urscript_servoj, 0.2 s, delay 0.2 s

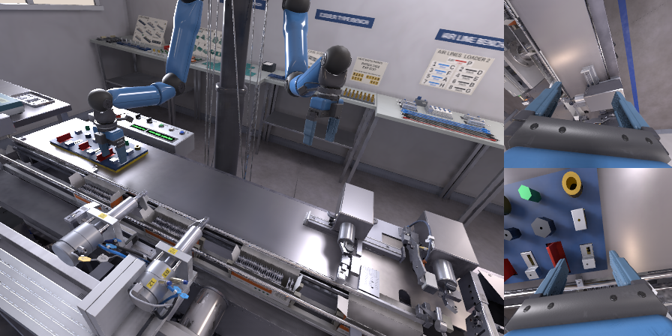R joints 44 13 86 -1 -98 -9, 393 -517 948, -1 -1 -100, 57 82 -1, 77. L joints -5 39 87 0 -113 28, 661 161 1185, 21 -2 -98, -38 92 -10, 94. Torso joints 845. Base. Camera 1265 -220 1523, -78 23 -58, 20 97 12
servoj([0.7613, 0.2195, 1.4935, -0.0108, -1.7149, -0.1520]) # right
rq_move(47) # right
servoj([-0.0945, 0.6779, 1.5111, -0.0023, -1.9769, 0.4971]) # left
rq_move(0) # left
set_torso([0.845])
set_base([0.000, 0.000, 0.0000])

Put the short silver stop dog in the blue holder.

servoj([0.7603, 0.1791, 1.7926, -0.0097, -1.9209, -0.1526]) # right
rq_move(49) # right
set_base([0.000, 0.000, -0.0002])
